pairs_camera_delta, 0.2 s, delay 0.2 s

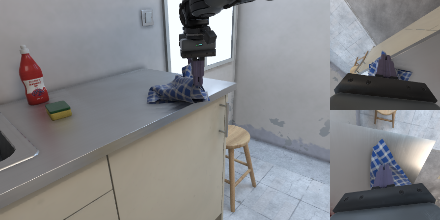R 118 -209 1022, 7 92 38, 91 10 -41, 3. L 100 -89 703, 6 92 38, -100 8 -3, 2. Base. Camera 1203, -7 -92 -38

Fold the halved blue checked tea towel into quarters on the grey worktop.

R: position x=-3 y=-8 z=+15 rotation rx=-1.4 ry=-15.4 rz=-6.6 grip=+2 | L: position x=+18 y=+13 z=-27 rotation rx=+0.0 ry=+0.5 rz=+0.2 grip=-2
